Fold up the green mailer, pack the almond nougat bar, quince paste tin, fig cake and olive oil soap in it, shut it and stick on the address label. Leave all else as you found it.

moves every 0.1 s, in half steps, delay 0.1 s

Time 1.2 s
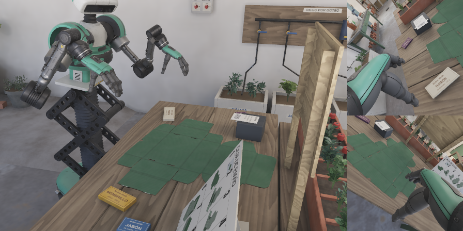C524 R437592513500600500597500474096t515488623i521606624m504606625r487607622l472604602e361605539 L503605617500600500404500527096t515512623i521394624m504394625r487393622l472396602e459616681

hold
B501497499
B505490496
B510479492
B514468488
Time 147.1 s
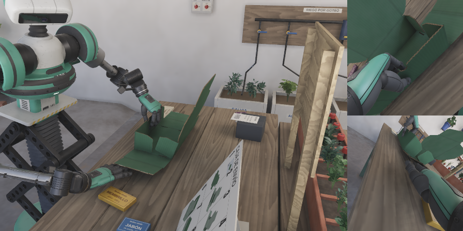C524 R443664460523593530557462573029t555604574i527644597m504653602r482645597l460623585e341614443 L475643543493600506417491555000t516460624i522447625m502451624r488453621l473450610e433616634

Rm500501499 L494516503
Rm500501498
hold
Rm500502498
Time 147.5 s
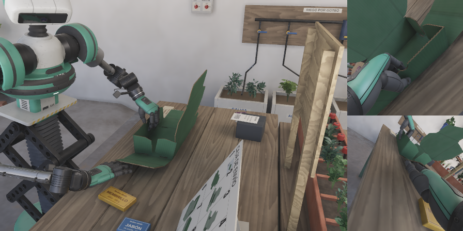C524 R444662460524592530556461573029t555604574i527644597m504653603r482645597l460623585e341614442 L474646544503600501417501556000t516460623i522447624m502451624r488453621l473450610e430616637

Rm500501499
Rm500501499 Lt499469483i498519491m503511494
R503498500m500501498
Rm500502498 Lm502510494
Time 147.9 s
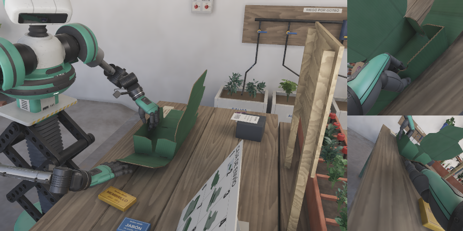C524 R444662460524592531556461573029t555604574i527644597m504653603r482645597l460623585e341614442 L474646544503600501417501556000t516460623i521447624m503451624r488453621l473450610e430616637

Li500518492m499508496
hold
hold
R513486507504496496500 Lt499469484i497519490m501510494
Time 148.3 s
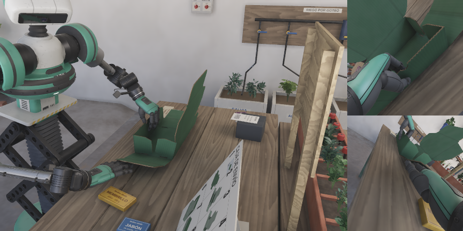C524 R444662460524592531556461573030t555604574i527644597m505654602r482645597l460623585e342614442 L474646544502600501417501556000t516459623i521447625m505450625r488453621l473450610e430616637

R524472516507490493500
R529464522509490494500
R528464523507492496500m499502498 Li496519490m500509495
R528464523506492497500
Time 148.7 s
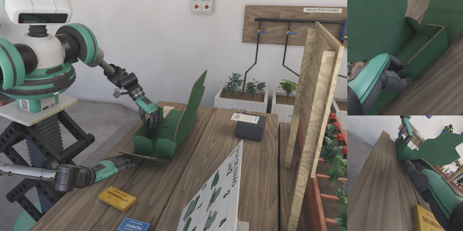C524 R447658463525590535552457574029t555604574i527644597m505653602r482645597l460623585e346615443 L474646544503600501417501555000t517460623i523447625m505450624r488453621l473450610e430616637

R526466525506492497500m499503496
R526468525506492497500 Lm502510494
R526472527506492497500m500501498e528498501
R528472529506492497500
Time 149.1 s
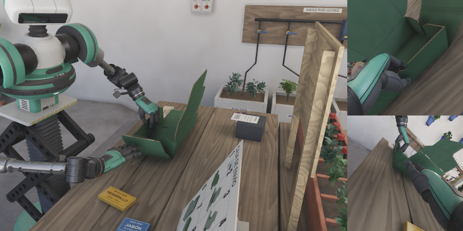C524 R453650468525588540546453575029t555604574i527644597m504653603r482645597l460623585e352615444 L474646544502600501417501555000t516460623i523447625m503450624r488453621l473450610e430616637

R528472529506494497500m500503496
R529474530504494496500
R531480532503492497500m499504494
R530482535504492499500m499503494
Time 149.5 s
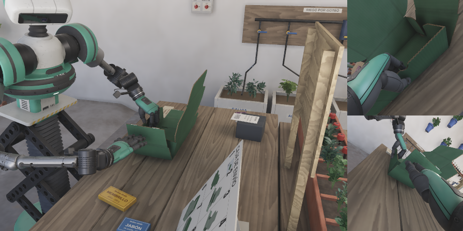C524 R458645474525586545542449575029t555604574i527644597m504652604r482645597l460623585e358615444 L474646544502600501417501555000t516460623i523447625m503450624r488453621l473450610e430616637

R529482536506494497500m499503494
R528484537506494497500m500504493
R526488536506494497500m500504492
R518494524m500505491
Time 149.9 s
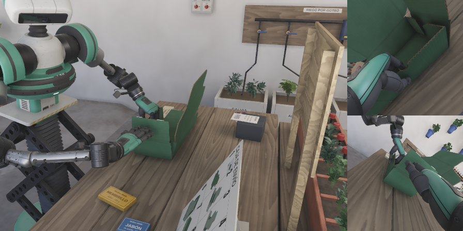C524 R464640482524584549536445576029t555604574i527644597m504653603r482645597l460623585e365616447 L474646544502600501417501555000t516460623i523447625m503450624r488453621l473450610e430616637

R508498509m500504491 Lt498469484i497520490
R503500500500500500500m500499498
Rm501500499
Rm501499502 Li500519491m502511494
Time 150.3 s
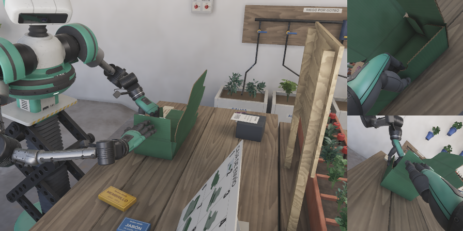C524 R467639485523583551534444575032t555604574i527644597m504657593r482645597l460623585e368617449 L474646543502600501417501556000t516460623i520447624m503450624r488453621l473450610e430616637

Rm501500502
Rm500499503
hold
R500502500m500498503
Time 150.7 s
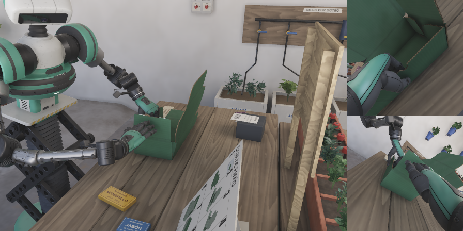C524 R467639485524583551534444575031t555604574i527644597m504657595r482645597l460623585e368617449 L474646543502600501417501556000t515460623i519447624m504450624r488453621l473450610e430616637

Rm500498503
Rm501498503 Lt498470484m501510495
Rm501498503
Rm500498503 Lm502511494
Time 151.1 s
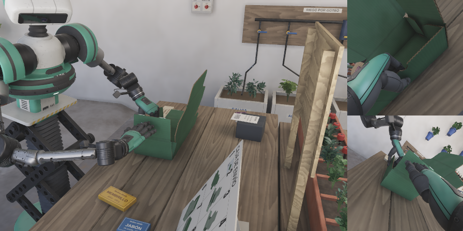C524 R467639485524583551534444575031t555604574i527644597m504655598r482645597l460623585e368617449 L474646543502600501417501556000t515459623i519447624m503450624r488453621l473450610e430616637

Rt503498501i499498502m500498503 Lm503513492
Rt519481512i498490510m499493508r501498503
Rt521453530i496478519m499483514r502490510l502497504 Lm502512494
Rt499425544i495470522m499464521r504478517l505494507 Lm500508496
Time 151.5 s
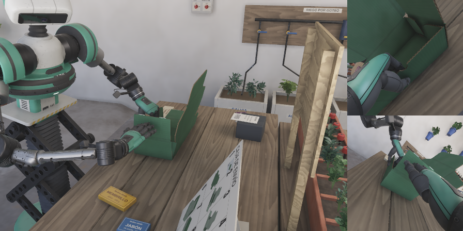C524 R467639485524583551534444575032t562599577i526640601m505652603r482644598l460623585e368617449 L474646543502600501417501556000t515459623i519447624m505450624r488453621l473450610e430616637

Rt456412538i497478514m500462517r504474517l509488512 Lm499507497r500502499
Rt446431520i498484508m500478508r503481511l509488511
Rt460460503m500486503r501485507 Lm500509495
Rt483482497m500494501r501490504l503495504
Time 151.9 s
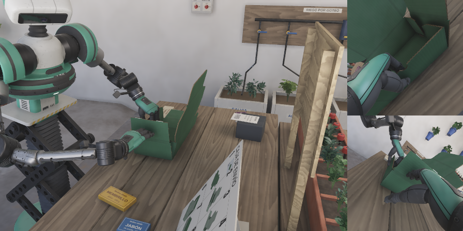C524 R467640485524583551534444575083t548515625i522612622m504614624r487620616l467614595e368617449 L474646543502600501417501556000t515459623i519447625m505449625r488453621l473450610e430616637

Rt490493498i500498501r501490503l502497503
Rr500496501l501497502 Lm501510495
Rr500499500
Rt498501500i500498500m500498500r500499500l500498501
